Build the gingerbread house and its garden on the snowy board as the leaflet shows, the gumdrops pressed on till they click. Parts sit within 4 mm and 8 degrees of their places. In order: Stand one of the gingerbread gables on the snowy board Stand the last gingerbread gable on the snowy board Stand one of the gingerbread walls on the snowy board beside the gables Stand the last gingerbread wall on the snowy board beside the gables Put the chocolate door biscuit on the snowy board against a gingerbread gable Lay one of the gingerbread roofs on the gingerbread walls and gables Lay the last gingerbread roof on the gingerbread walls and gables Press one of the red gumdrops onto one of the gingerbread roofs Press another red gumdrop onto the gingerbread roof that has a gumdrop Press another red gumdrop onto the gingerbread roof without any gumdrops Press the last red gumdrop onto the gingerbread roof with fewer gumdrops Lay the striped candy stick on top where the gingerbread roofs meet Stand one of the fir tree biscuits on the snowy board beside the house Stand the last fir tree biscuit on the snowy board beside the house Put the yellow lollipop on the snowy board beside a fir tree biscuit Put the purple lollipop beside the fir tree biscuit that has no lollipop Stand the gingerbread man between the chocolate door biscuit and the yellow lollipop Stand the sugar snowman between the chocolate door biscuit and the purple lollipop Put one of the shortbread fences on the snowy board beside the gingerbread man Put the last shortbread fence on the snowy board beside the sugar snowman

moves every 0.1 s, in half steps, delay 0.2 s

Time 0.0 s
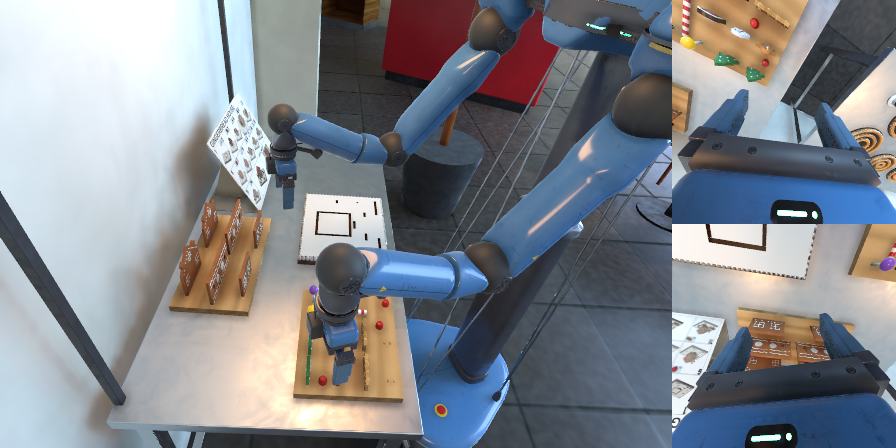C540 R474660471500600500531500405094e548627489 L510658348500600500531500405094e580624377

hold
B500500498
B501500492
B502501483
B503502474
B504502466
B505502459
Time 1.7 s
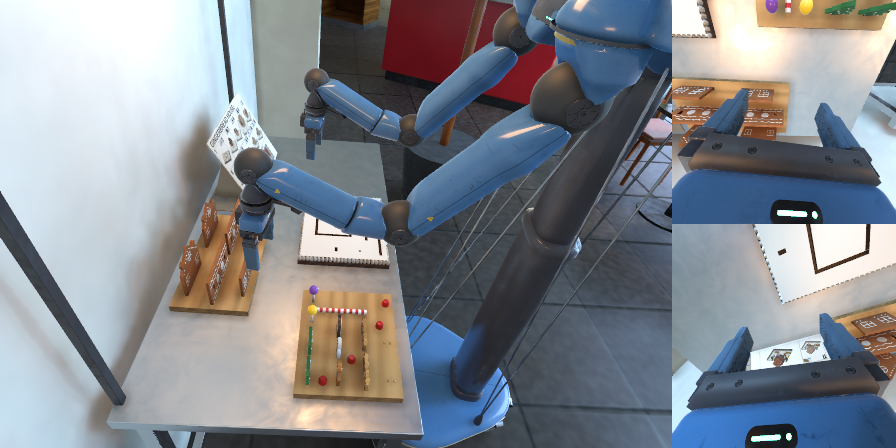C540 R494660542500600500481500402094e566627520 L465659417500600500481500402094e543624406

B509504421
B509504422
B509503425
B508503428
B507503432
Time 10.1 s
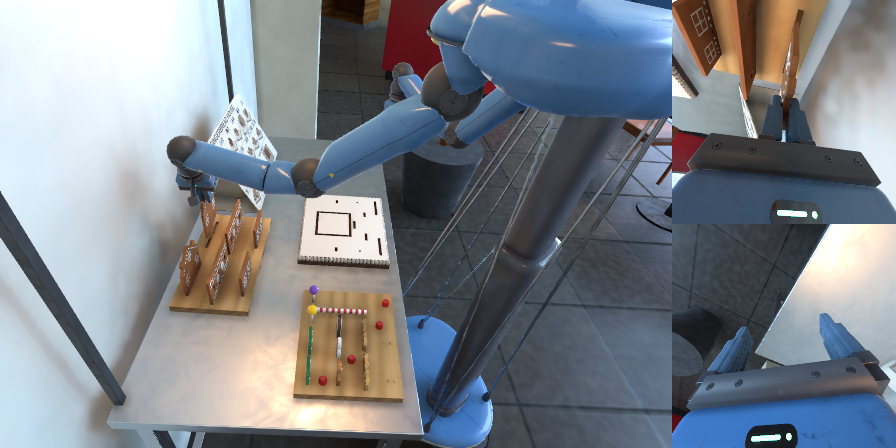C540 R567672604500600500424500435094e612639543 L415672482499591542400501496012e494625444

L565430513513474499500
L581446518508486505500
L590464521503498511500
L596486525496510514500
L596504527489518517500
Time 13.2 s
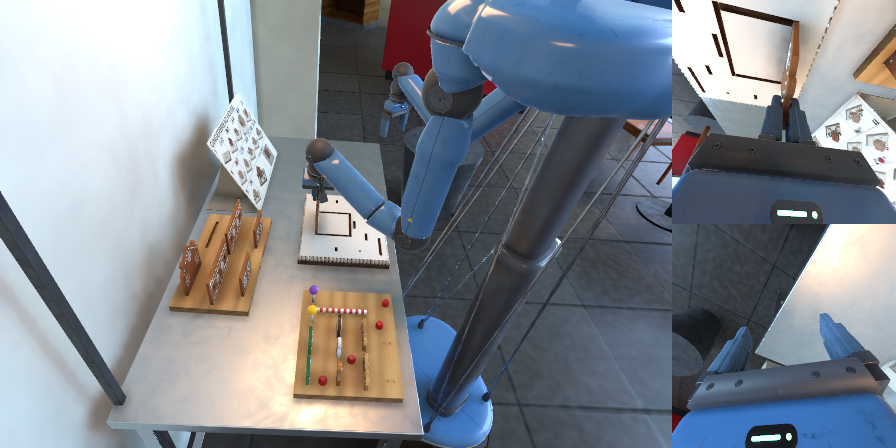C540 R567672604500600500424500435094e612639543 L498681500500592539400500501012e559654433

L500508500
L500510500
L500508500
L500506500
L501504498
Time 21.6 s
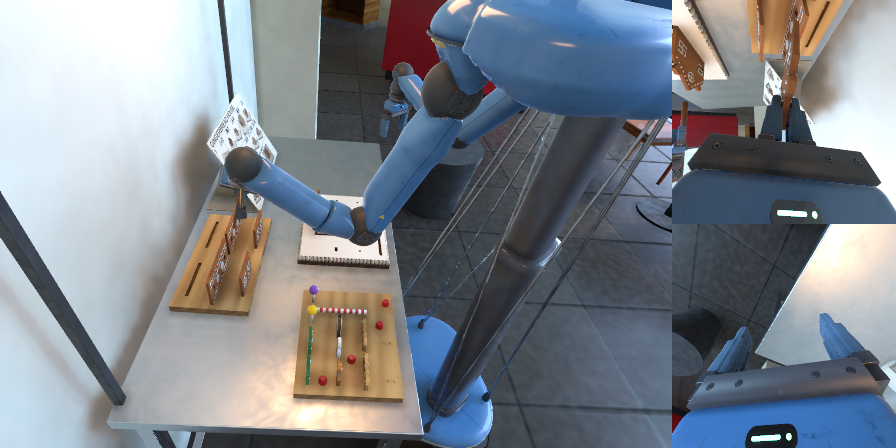C540 R567672604500600500424500435094e612639543 L449649465479575563403476496012e529649431

L579476554498490503500
L584480555506494494500
L588486555513500487500
L591494555517506480500
L592500553517510473500
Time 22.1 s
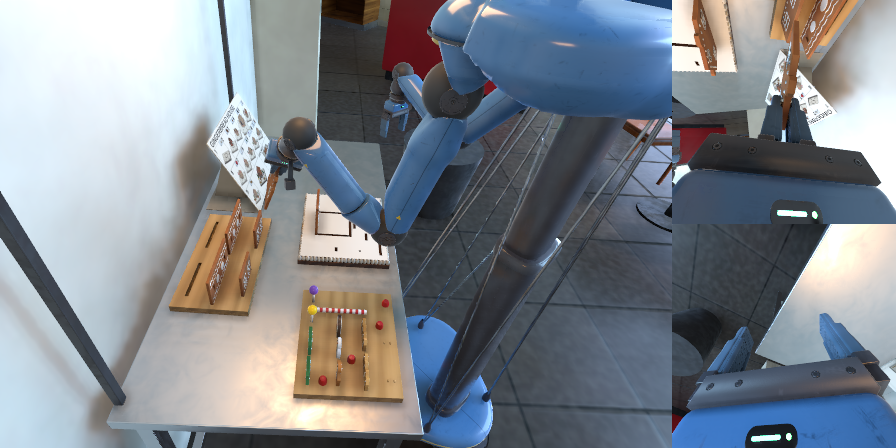C540 R567672604500600500424500435094e612639543 L471643481470577556405471488012e545653435

L593508551515512469500
L593516547510512469500
L594526542503510469500
L591538539495510473500
L587552531486508482500
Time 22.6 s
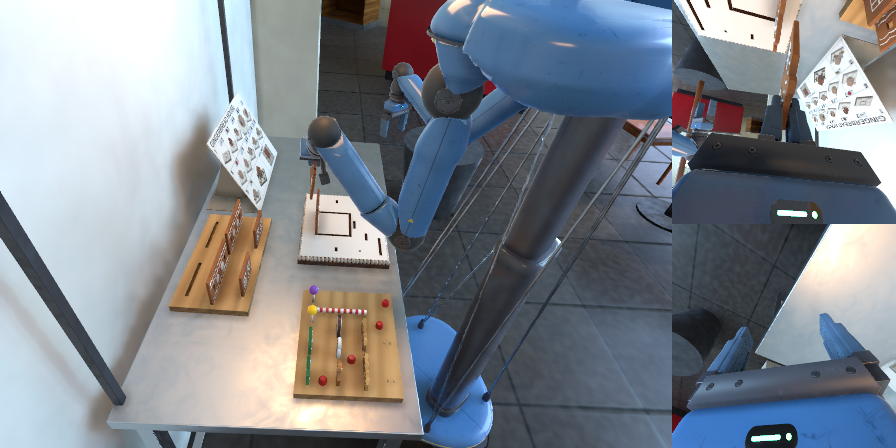C540 R567672604500600500424500435094e612639543 L497644495493574567400496493012e557654433

L579564521476506490500
L567572509469506500500
L555576499470504507500
L539572494475504510500
L525564490481504512500
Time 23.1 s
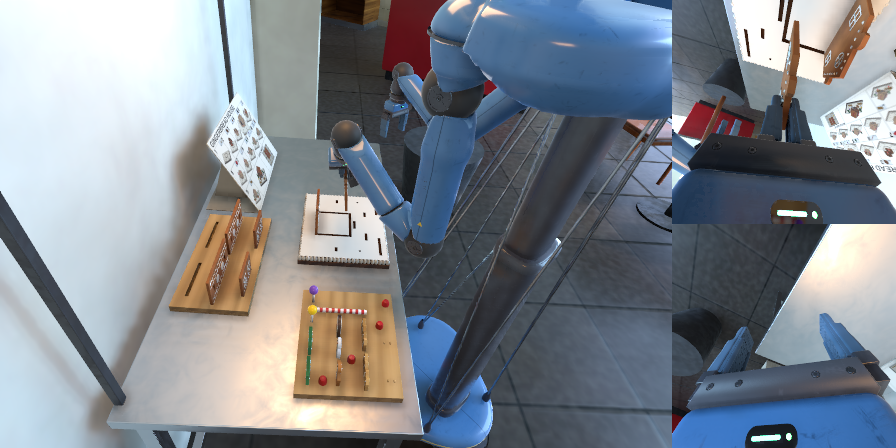C540 R567672604500600500424500435094e612639543 L520660502507585553400509498012e566654427

L514550492489502507500
L505538496495502504500
L501526498
L500516500
L500508500
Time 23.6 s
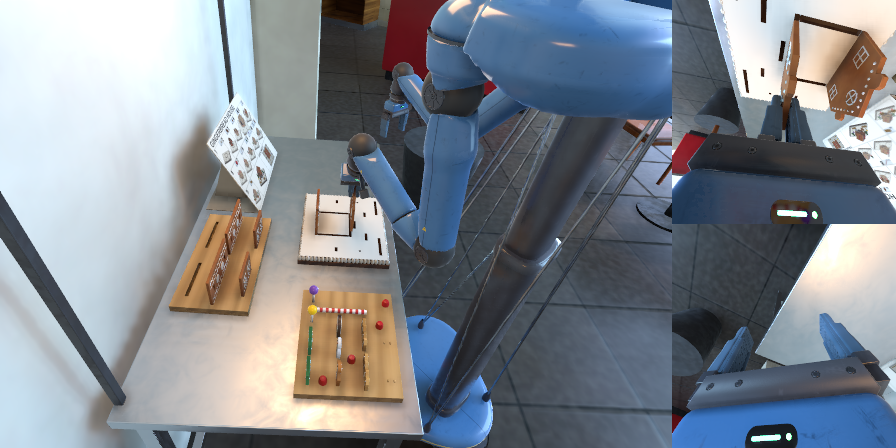C540 R567672604500600500424500435094e612639543 L526676500500592539400500500012e570652418

hold
hold
hold
L500500500
L500504500500498500500
L501506498
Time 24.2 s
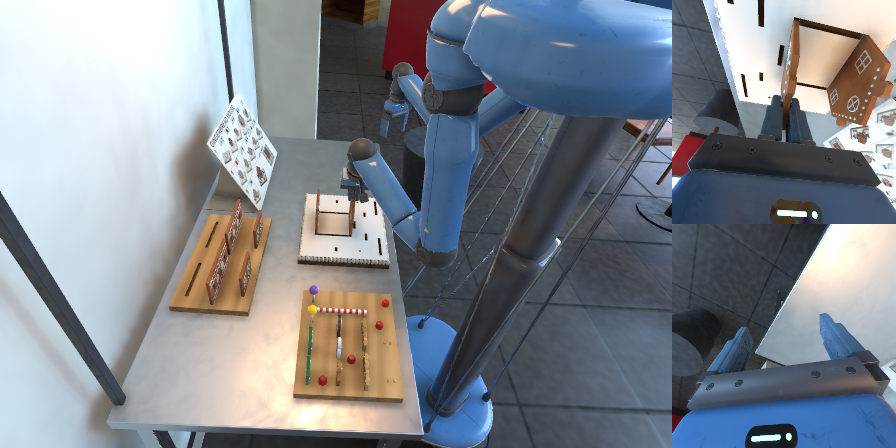C540 R567672604500600500424500435094e612639543 L526679500500592539400500500012e571652417

L499508497
L499508497502500501500
L500508500
L500508500
L500508500
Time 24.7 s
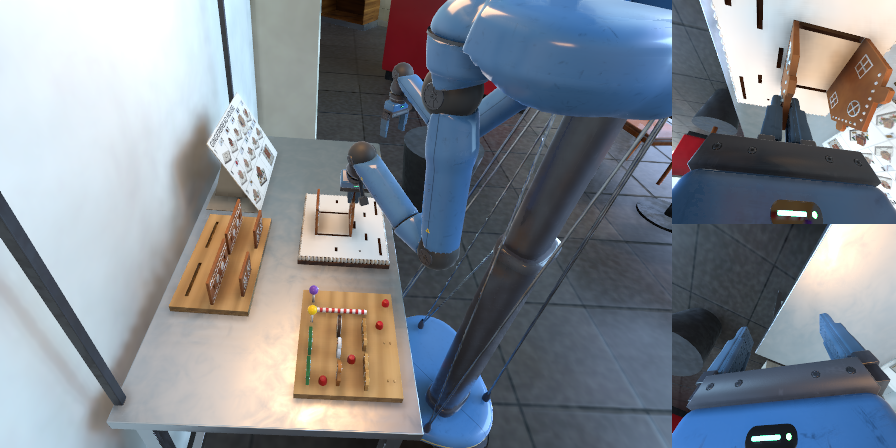C540 R567672604500600500424500435094e612639543 L526681500500592539400500500012e572652416

L500508500
L500508500
L501508498
L501506498
L500504500
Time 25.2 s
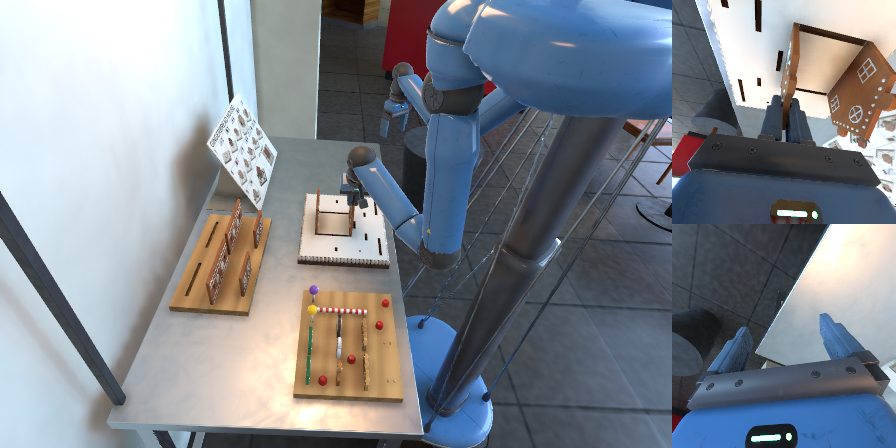C540 R567672604500600500424500435094e612639543 L526683500500592539400500500012e572652416

hold
hold
L500502500500500500515
L500500500500500500504
hold
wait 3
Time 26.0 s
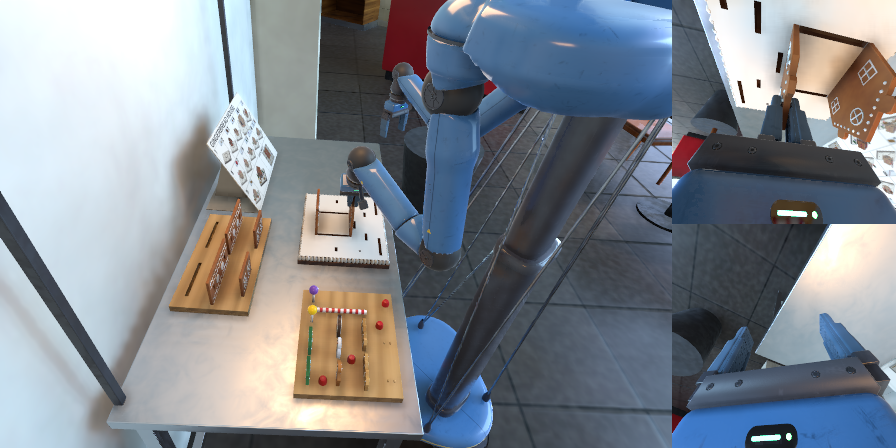C540 R567672604500600500424500435094e612639543 L526684500500592539400500500012e572652415

hold
hold
L501496498
L502488494
L500476488500500500514
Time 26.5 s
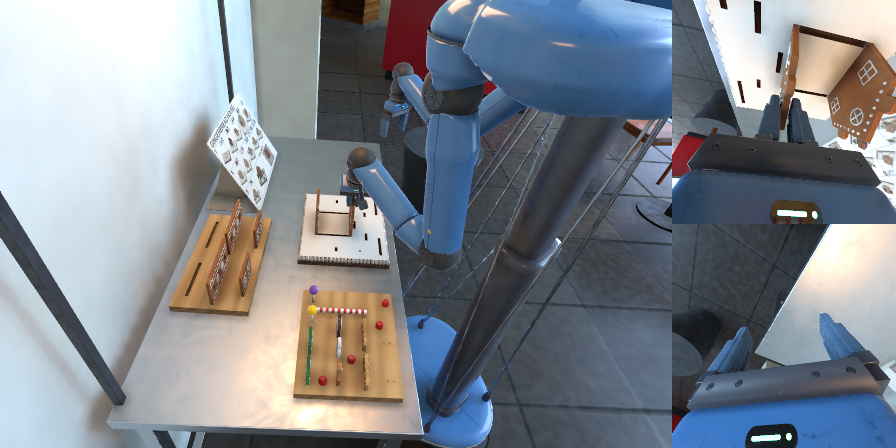C540 R567672604500600500424500435094e612639543 L526684500500592539400500500016e573652415

L501464484
L502456482
L502452482
L499456494502500501500
L496464514501498503500
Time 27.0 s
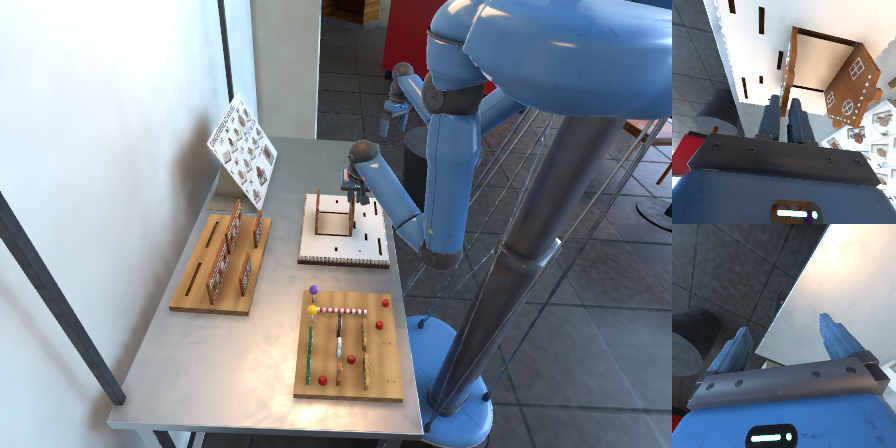C540 R567672604500600500424500435094e612639543 L526677496500592539400500500021e573652416

L492474535
L490482557500500500500
L488488568
L489494566499502497500
L491496551
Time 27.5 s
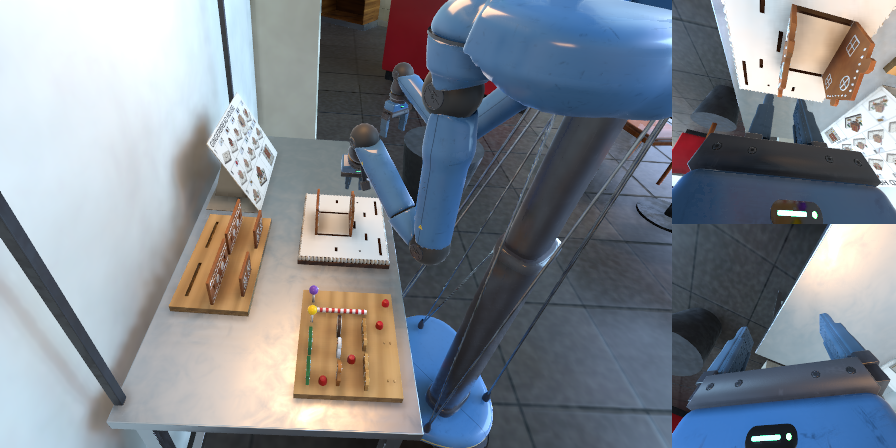C540 R567672604500600500424500435094e612639543 L525668503498592540400498499030e566653423

L494496532
L498498515500500500500
L500498504
hold
L500500500
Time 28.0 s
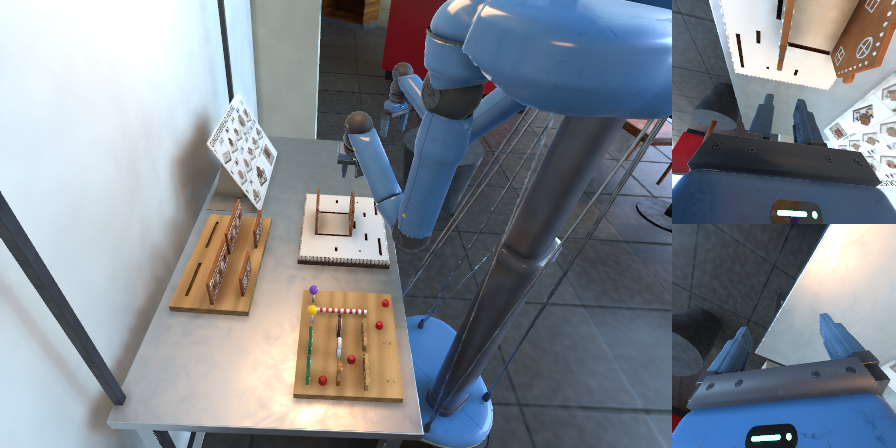C540 R567672604500600500424500435094e612639543 L523667515499592539400500500030e559654434

hold
hold
hold
B502498503
B506491514
B512482528
